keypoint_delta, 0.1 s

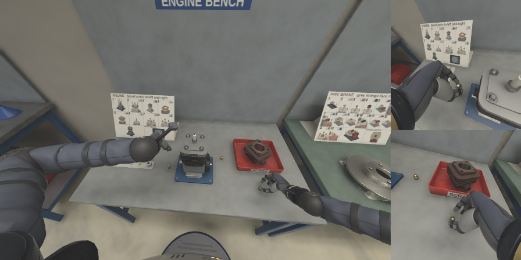R 337 656 256, -39 91 13, 31 0 95, 15, tips 15 26 124, 15 67 126, 6 44 74, -10 40 66, -21 39 60. L -125 470 355, 34 91 23, 57 0 -82, 5, tips 16 -31 124, 16 -59 125, 7 -44 64, -10 -43 57, -21 -41 52. Base. Head 5 46. Camera 703, 0 72 70, 100 0 0

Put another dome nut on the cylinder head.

R500505501499500493501500502t500500500i500500500m500500500r500500500l500500501 L500500500497500505503500496t500494498i500506498m500500499r500500500l500500500 B500500500
